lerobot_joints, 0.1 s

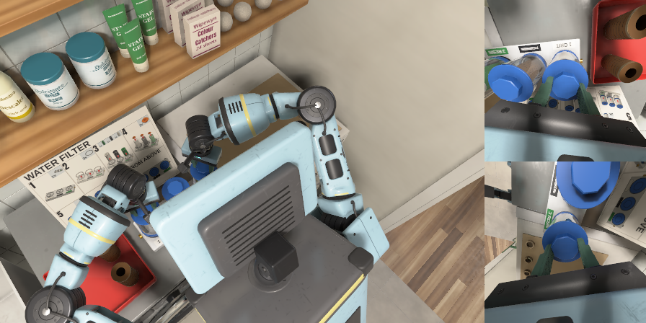R joints 152 23 -121 99 -58 73 123, 488 -105 193, 0 0 -100, 87 49 0, 46. L joints 124 30 -84 99 99 -99 -129, 489 119 193, 0 0 -100, 32 95 0, 46. Torso joints 417. Base. Camera 85 157 1164, 31 -34 -89, -66 -75 6
{"right_j1.pos": 152.3, "right_j2.pos": 22.6, "right_j3.pos": -120.8, "right_j4.pos": 98.8, "right_j5.pos": -57.6, "right_j6.pos": 72.8, "right_j7.pos": 122.8, "right_grip.pos": 41, "left_j1.pos": 124.4, "left_j2.pos": 30.3, "left_j3.pos": -84.0, "left_j4.pos": 99.4, "left_j5.pos": 99.3, "left_j6.pos": -98.8, "left_j7.pos": -128.6, "left_grip.pos": 41, "t1.pos": 416.8, "forward.pos": 0.0, "left.pos": 0.0, "turn_left.pos": 0.0}

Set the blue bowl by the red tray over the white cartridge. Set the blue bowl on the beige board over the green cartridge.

{"right_j1.pos": 152.4, "right_j2.pos": 22.6, "right_j3.pos": -120.8, "right_j4.pos": 99.1, "right_j5.pos": -57.6, "right_j6.pos": 72.7, "right_j7.pos": 123.1, "right_grip.pos": 33, "left_j1.pos": 124.4, "left_j2.pos": 30.1, "left_j3.pos": -83.9, "left_j4.pos": 99.2, "left_j5.pos": 99.3, "left_j6.pos": -98.9, "left_j7.pos": -128.8, "left_grip.pos": 33, "t1.pos": 416.8, "forward.pos": -0.1, "left.pos": 0.0, "turn_left.pos": 0.0}
